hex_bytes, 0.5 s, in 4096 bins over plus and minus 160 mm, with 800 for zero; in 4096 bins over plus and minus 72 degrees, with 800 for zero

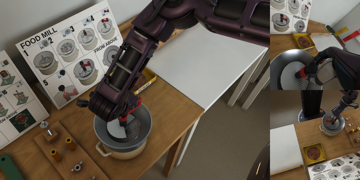R -39 599 379, 1 100 0, 37 -1 93, 28, tips 15 18 104, 19 59 105, 5 58 105, -8 36 47, -18 35 43. Base. Camera 804, 0 79 61, 100 0 0

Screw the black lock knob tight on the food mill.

7FE8038097FF80980776B7D765985D81392582F7FD8F282C800800800800800800800800800
